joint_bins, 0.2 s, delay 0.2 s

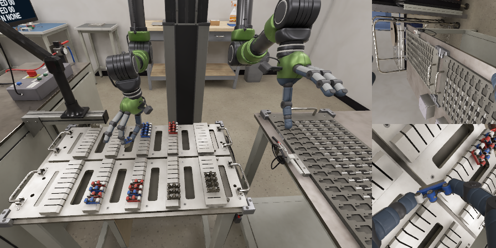R joints 0 -1 106 8 -109 35, 514 -240 98, 48 -24 -84, 69 -50 53, 58, tips 0 -27 146, 12 24 150, -12 74 147. L joints 0 14 113 0 -106 0, 671 221 303, 88 0 -47, -47 0 -88, 126, tips 0 75 145, 12 -74 147, -12 -74 147. Torso joints 694. Base. Camera 987 -71 512, -79 6 -61, 6 100 2

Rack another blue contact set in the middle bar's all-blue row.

130 124 133 150 142 194 111 128 128 128 128 128 128 128 128 128 128 128 128 128 128 128 255 128 128 128 128 128 128 128 128 128 128 128 128 128
